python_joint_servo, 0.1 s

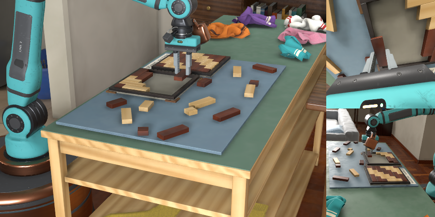R joints 8 6 100 0 73 -86, 704 -95 71, 1 0 -100, -98 21 -1, 29. Camera 938 -1744 612, -17 91 -38, 98 18 -1
arm.servo_j([0.147, 0.103, 1.749, 0.000, 1.279, -1.502])
arm.gripper.move(0.029)

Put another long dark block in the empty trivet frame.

arm.servo_j([0.150, -0.015, 1.886, 0.001, 1.270, -1.496])
arm.gripper.move(0.000)
